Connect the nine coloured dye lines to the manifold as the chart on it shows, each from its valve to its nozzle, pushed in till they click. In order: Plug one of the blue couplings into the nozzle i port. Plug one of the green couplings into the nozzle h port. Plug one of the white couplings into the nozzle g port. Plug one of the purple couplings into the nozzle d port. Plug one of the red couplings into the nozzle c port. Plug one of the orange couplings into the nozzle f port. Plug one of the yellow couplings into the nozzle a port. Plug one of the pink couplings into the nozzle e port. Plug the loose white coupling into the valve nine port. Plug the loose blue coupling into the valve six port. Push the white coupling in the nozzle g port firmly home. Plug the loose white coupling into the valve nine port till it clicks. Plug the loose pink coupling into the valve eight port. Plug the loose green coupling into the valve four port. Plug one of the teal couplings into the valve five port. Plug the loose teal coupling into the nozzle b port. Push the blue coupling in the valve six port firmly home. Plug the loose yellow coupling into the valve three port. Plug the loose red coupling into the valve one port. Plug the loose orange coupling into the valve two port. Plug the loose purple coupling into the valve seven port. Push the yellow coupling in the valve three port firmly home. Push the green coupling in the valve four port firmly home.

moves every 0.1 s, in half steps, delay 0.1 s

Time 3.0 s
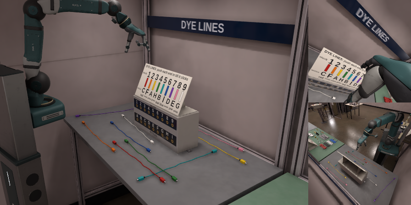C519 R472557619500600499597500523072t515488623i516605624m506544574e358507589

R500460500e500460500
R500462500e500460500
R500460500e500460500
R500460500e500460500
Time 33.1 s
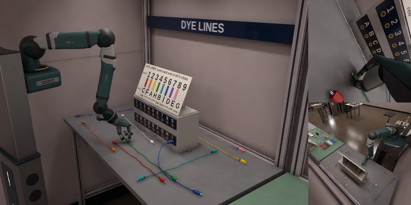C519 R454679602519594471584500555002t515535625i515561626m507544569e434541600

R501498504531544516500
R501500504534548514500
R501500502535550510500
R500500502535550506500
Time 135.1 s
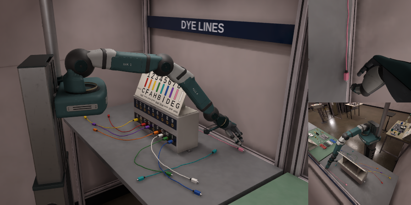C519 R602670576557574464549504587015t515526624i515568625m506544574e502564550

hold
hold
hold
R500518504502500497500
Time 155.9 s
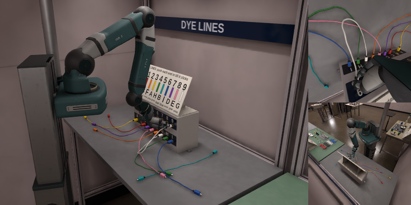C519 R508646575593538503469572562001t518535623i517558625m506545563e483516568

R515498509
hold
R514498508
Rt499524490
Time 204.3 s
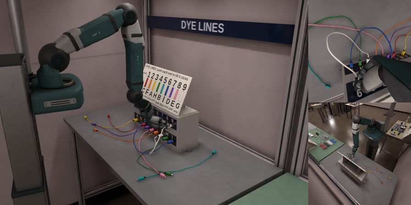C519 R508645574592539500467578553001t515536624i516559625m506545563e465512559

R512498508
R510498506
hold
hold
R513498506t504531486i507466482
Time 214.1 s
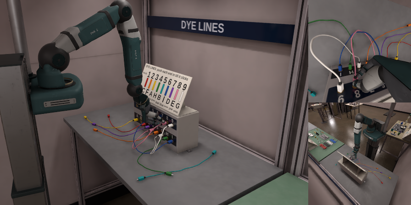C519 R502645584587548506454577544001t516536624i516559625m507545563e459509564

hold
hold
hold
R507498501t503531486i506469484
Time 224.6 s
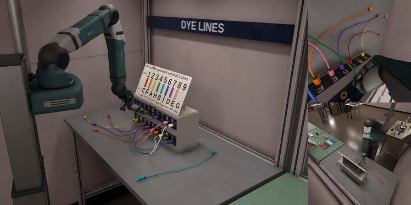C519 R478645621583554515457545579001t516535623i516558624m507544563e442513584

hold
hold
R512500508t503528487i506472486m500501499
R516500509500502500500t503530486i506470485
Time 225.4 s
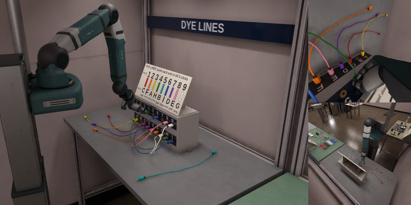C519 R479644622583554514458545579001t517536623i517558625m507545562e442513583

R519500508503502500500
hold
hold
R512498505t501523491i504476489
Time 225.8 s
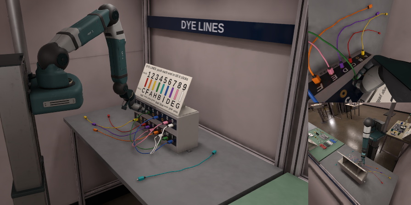C519 R480644622583554513458545579000t517536623i517559625m507545562e443513583

R506500502503500497500t500508497i501491497
R504500501t500499500i500501500
R503498500501500498500t500497500i500503500
R503500500i500502500
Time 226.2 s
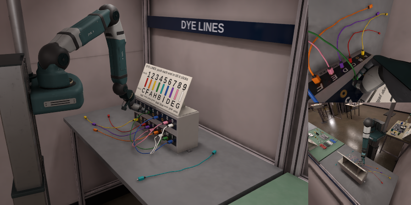C519 R480644622583554514458544579003t517535623i516561625m507545562e443513583

R497500497500500500500
R478494489500496500500t500499500
R459482481500494500500
R450458476503498503500t500499500m500500501
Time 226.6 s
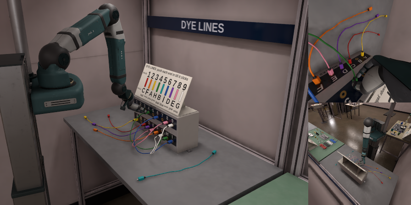C519 R476643620583553516457544578006t517533623i516562625m507545562e442513584

R454436471506504508500t499495501i499503500m500500502
R486440449511522515500m500499507
R523454423517540520500t498495501i499503500m500499505
R543474421522552524500t499497501i500502500m500499507
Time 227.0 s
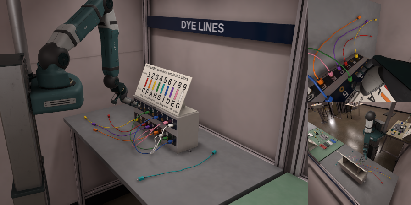C519 R470632611580559511462536585011t516529624i515565625m507544567e437501579

R548490428523554525500m500500505
R547498432525556523500m500500505
R546500434528556523500
R547500432529556522500
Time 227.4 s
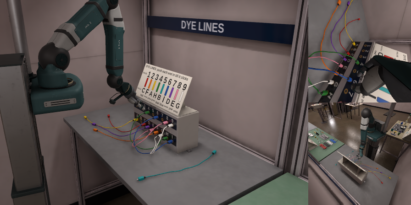C519 R479630595568573492496514599014t515527625i516567625m507543573e444497569

R547500432529554522500
R546500434529554519500
R544500432530554517500
R545502431533554517500
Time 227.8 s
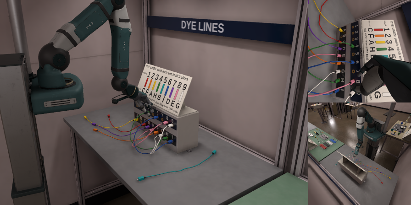C519 R488630581550586486537494593014t515527625i516567625m507544574e452497560

R545502431534554516500
R547504432534554513500
R550504432534554513500
R551508433535554511500
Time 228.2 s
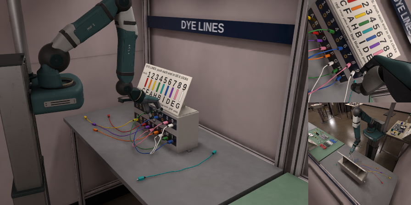C519 R497632567534594492573479566014t515527625i516567625m507544574e460498550

R553510435536552510500
R556514437538552508500
R560520441539552507500
R565526448540550505500
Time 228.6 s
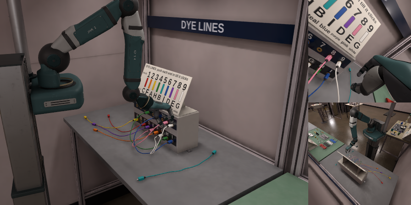C519 R508634554526596508593473524014t515527625i516567625m507544574e467502540

R570532454543548505500
R575540467547546503500
R578550482548544502500
R578558501550540503500
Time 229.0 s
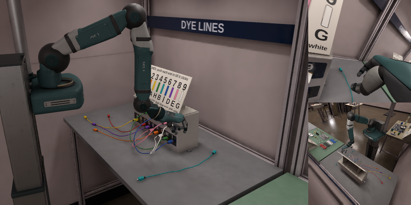C519 R524642547529590531595476480014t515527625i516567625m507544574e474513533

R578562516553536503500
R579568530551532501500
R580574539546526502500
R580576542534518503500
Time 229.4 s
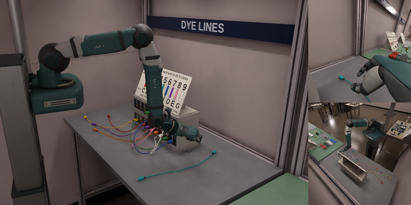C519 R542656553538574555586493450014t515527625i516567625m507544574e481531533

R574576539521510502500
R557570532510504501500
R537558521503500500500
R518534510
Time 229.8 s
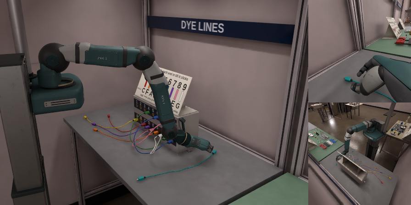C519 R557671561541566563583502444014t515527625i516567625m507544574e482553536

hold
hold
hold
hold
R520502514500498500500
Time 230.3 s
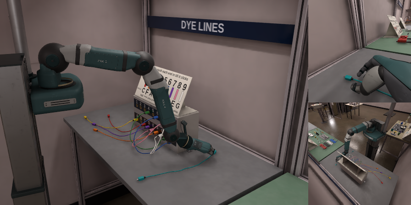C519 R558674562541566563583502444014t515527625i516567625m507544574e481559537

R539506525500498503500
R536516525
R527522518502498501500t500506500i500496500
R516524509
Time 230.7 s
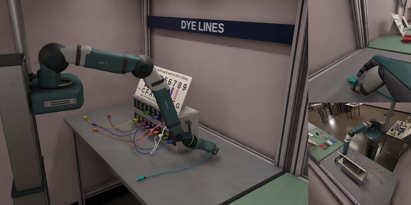C519 R564676566539566564584503445014t515527625i516567625m507544574e480563538

R506518502t500506500
R501510498t500505500i500496500
R501502498500500500500t500505500i500496500
Rt500505500
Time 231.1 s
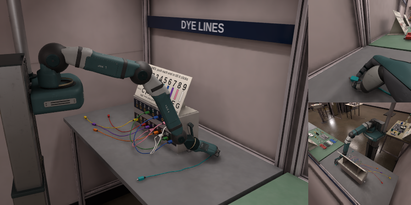C519 R566680567539566564584504446005t516533625i516562625m507544574e479569538

Rt500505499i500496499
Rt501515494i502485495m500500498
Rt502525488i504476489m500500497
Rt503527487i505472487m500500497
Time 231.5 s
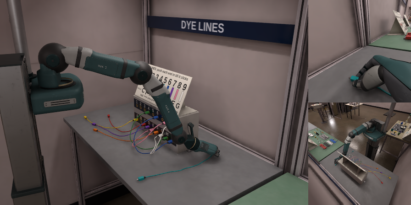C519 R566679567539566564584504446001t516536625i516561625m507544573e479569538

Rt502524489i503474488m500500497
Rt502516494i499482492m500500497
Ri501482493m500500497
Rt503519493i502479492m500500497
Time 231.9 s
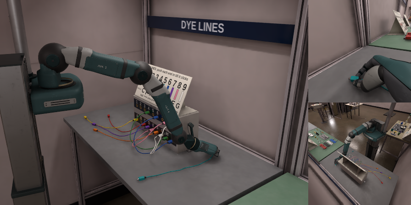C519 R566680567539566564584504446000t515538624i517560625m507544569e479569538

R498486499t504523491i503476490m500500497
R497464497t504525489i504473487m500500497
R483442486500502500500t503519493i504481492m500500497
R459432468502506501500t502512496i502488496m500500497
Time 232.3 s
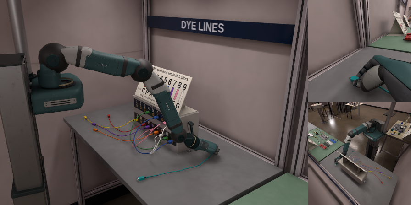C519 R566676567539566564584504445000t515537624i515560625m507544566e480565538

R436432451505510504500t502513495i502486495m500501498
R420442440506512505500t502516494i502483494
R411452432509516505500t503520492i504480492
R408456433513520503500t503522491i504478491
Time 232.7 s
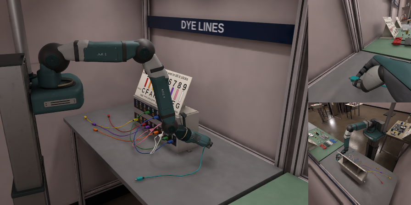C519 R553662556542566563580507440001t515537624i516560625m507545563e482544534

R404460437517522501500t503525489i504475488
R399462443520522498500t504527488i504472487
R394464452522522495500
R388466463525522492500
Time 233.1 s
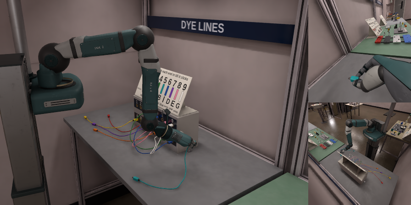C519 R532652542551558563569515430000t515537624i516560625m507545563e481532528

R383470477526518491500i505473487
R380474490525514489500
R380480509525508489500
R383486530525500492500
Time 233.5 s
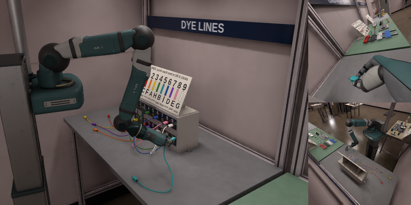C519 R507645536563543564560525424000t515537624i517559625m507545563e482533525

R392490553525492495500
R404492571525484498500
R413498584524478502500
R423502594523472507500
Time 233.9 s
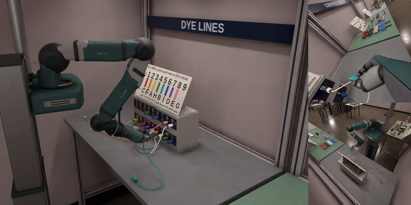C519 R484641546561529574565536433000t515537624i517559625m507545563e482546537

R432502602521468510500
R437502606518466515500
R442502608514468520500
R447500609512468523500
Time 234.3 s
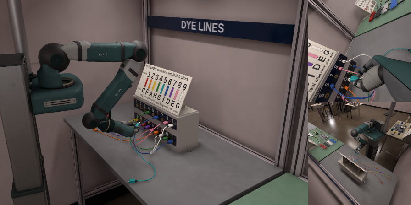C519 R468641568541520589574550455000t515537624i517559625m507545563e472550562

R447498612506470526500
R445494611502472528500t505527488
R445492611498476530500
R445490611494478529500
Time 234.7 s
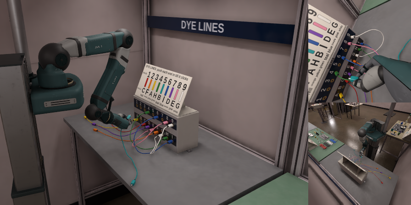C519 R456641592517520597570566474000t515537624i517559625m507545563e455538583

R474488593492490528500
R522492561494510526500
R565496516493526523500
R590496471492534519500
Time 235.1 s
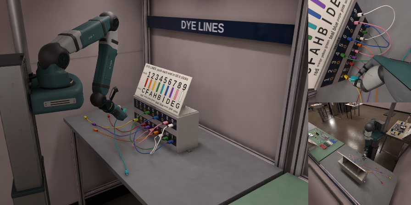C519 R451639611507526596556579475000t516537624i517559625m507545563e441520588

R599498450490536518500
R604506454491536516500
R588516480494524510500
R560526509
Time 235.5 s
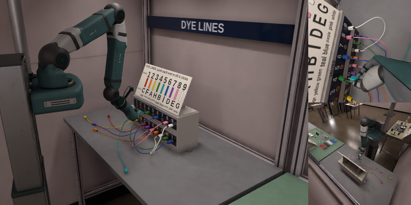C519 R472640604528533590535584458000t516537624i517559625m507545563e451512576

R534526521
R516518519
R508508509t502525489i503476489
R503504503t501518494i502483494m500501499
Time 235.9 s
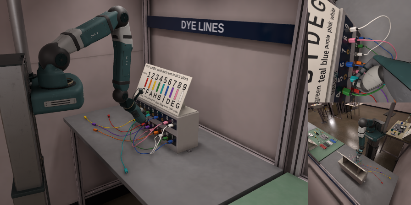C519 R481645607531535589533584456000t516537624i517559625m507545563e454515575

Rt501513496i501487496
hold
Rt502514496i501486495m500500501
hold
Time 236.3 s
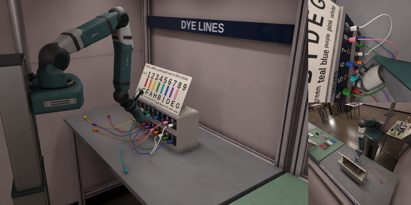C519 R481645607531535589533584456001t514537624i517560626m507546562e454516576

hold
hold
R500498500496504507500
R500498500496508515500
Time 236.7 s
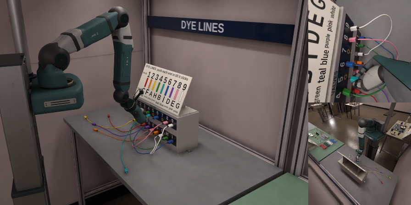C519 R481645607530535589533583456001t514537625i516560626m507546563e454516576

R499498502494510516500
R500498503494510516500
R500498503497506510500
hold
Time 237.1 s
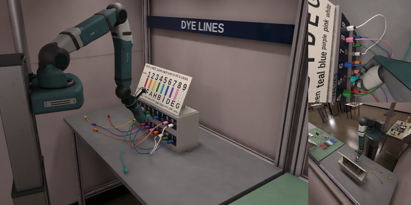C519 R481645607532542585520585450001t514537625i516560626m507546563e452512575

hold
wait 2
R506500502501498498500
R510500506501498496500
R512500508
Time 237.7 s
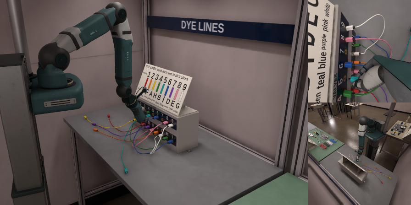C519 R482645608532543585519585450001t514537625i516560626m507546563e452511574

R512500508
R512500508
R511500509t503516494i502484494
R511498509t504519493i503481493
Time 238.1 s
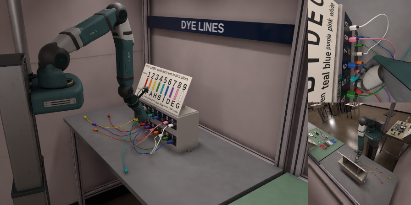C519 R484645609532542585520584450001t514537625i516560626m507546563e453512574

R512498510t504522491i503478491
Rt504524490i504475490
R508500509t505527488i505473488
Rt506529487i506470486
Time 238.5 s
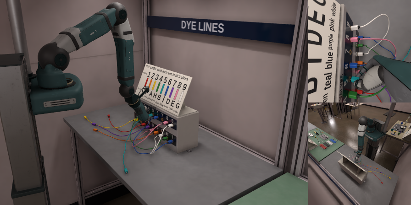C519 R485645610532543585520584450000t512538624i515560626m507546563e453512574

hold
hold
hold
R504498508t508531485i507467484
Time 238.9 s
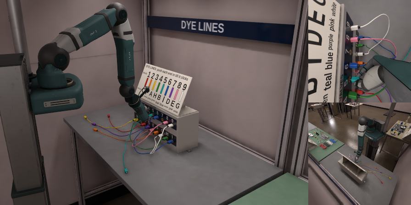C519 R485645610532543584520584450000t511539624i515561626m507546563e453512574

Rt508533483i507465482
R507498511
R511498515
R514496517
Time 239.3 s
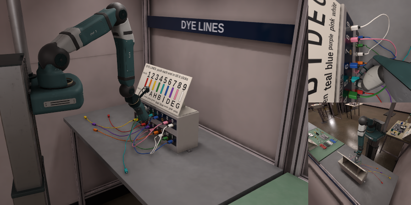C519 R485645610532543584519584450000t511539623i515561626m507546563e453512574

R516496519
R514498520
R516498521
hold
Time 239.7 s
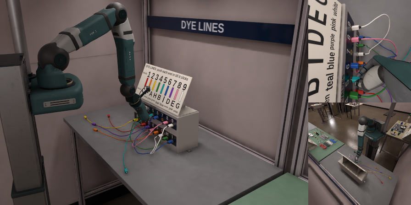C519 R486645610532543584519584449000t510540623i515561626m507546563e453512574

hold
hold
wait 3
R504496514t510528486i507467483m500499501
R496496507t508514495i504480492m500499504
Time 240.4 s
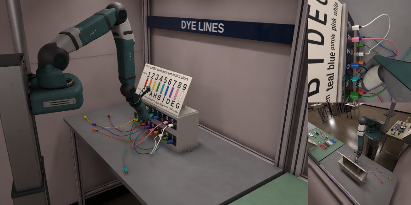C519 R486645610532543584519584449000t509541623i515561626m507546563e453512574

R496498507t506496500i501496498m499499508
Rt504490501i499503499m499499509
Rt504490501
Rt503491501i499504500m500499504
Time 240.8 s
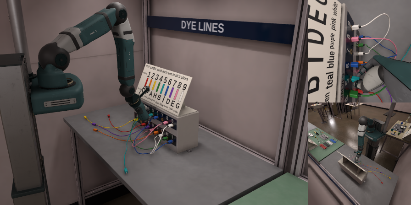C519 R486645611532542585520585450003t514535624i516562625m506544570e452511574

Rt500497500m500500502
hold
R498504499502496494500
R495508496503494490500t500501500
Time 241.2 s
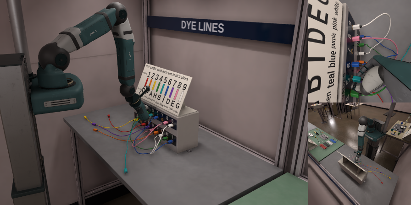C519 R486644611532542585520585450011t515528624i515565625m506543574e452512574

R495510496503492490500
R495510496503494490500i500500501
R497506497504496493500
hold
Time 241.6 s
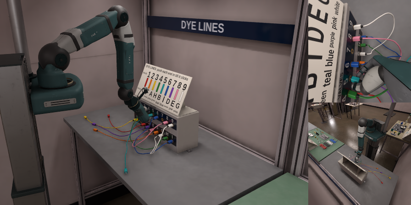C519 R485646610531538587529584454010t515529624i515565625m506543574e454515575

Ri499500500
Rt500504500i500493500
hold
Rt500504500i501492499
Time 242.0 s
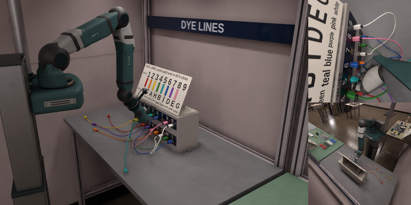C519 R485646610531537588530584454007t515531624i515562626m506543574e454516575

Rt500504500i501492499
Rt500506498i501490497
Rt502520493i504477491m500500497
Rt504533485i507466482
